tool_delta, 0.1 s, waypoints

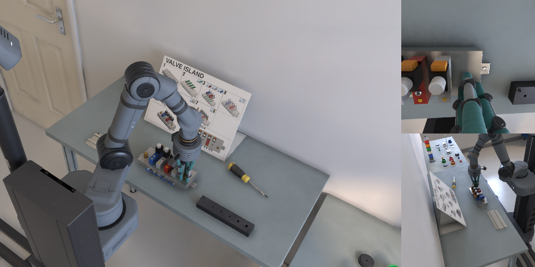R 28 1182 981, 0 100 0, 98 0 18, 14. Base. Camera 2087, 5 69 72, 100 -7 0

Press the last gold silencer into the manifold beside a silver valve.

R500501500500500500510 B500501500
